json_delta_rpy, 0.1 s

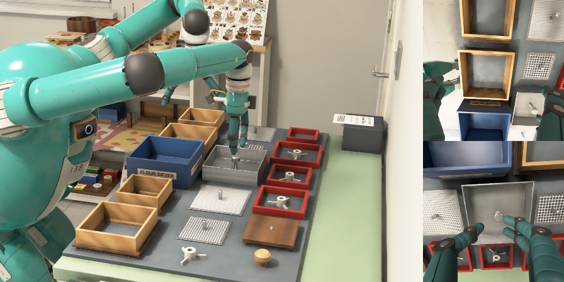R 543 54 92, 0 0 -100, 0 100 0, 32, tips 0 -25 145, 12 24 147, -12 24 147. L 394 199 133, 0 -1 -100, 100 0 0, 126, tips 0 89 137, 12 -88 138, -12 -88 138. Base. Camera 832 -1354 688, -23 90 -38, 97 25 1

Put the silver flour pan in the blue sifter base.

{"right": {"position": {"x": -1.1, "y": 4.1, "z": -9.1}, "grip": 0.26}}
